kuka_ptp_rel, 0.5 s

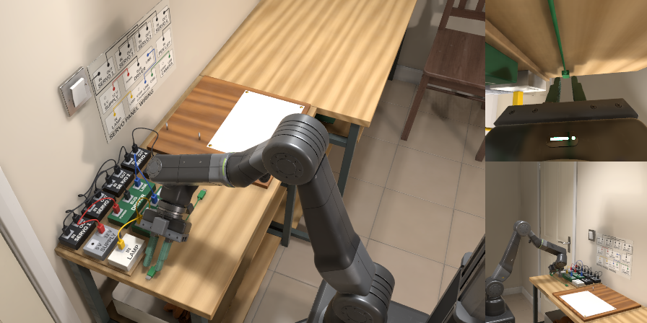R joints 1 34 81 53 75 70, 542 124 27, 0 77 -64, -100 0 0, 21. Torso joints 251. Base. Camera 99 615 1045, 27 -63 -72, -91 -40 1

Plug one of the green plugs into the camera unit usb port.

PTP_REL {A1 -0.28, A2 0.60, A3 0.55, A4 0.51, A5 -1.12, A6 -0.41}
GRIP(0.0)
